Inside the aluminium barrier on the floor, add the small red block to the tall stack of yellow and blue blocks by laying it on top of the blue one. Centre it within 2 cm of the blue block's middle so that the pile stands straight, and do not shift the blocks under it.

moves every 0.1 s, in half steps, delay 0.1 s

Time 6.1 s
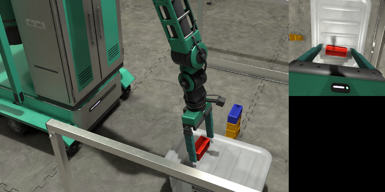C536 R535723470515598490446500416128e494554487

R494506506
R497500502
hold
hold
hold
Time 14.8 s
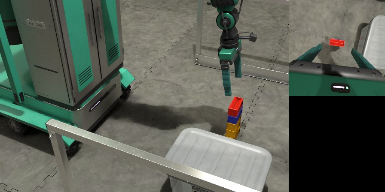C536 R575702535516598492453500412128e519539528

hold
hold
hold
hold
hold
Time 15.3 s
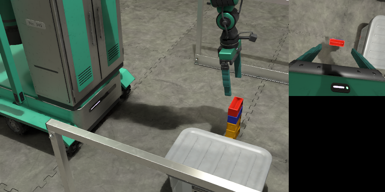C536 R575702535516598492453500412128e519539528

hold
hold
hold
hold
hold
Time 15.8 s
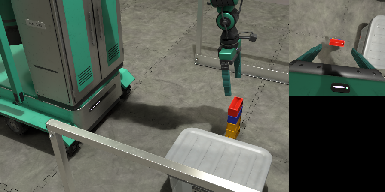C536 R575702535516598492453500412128e519539528

done
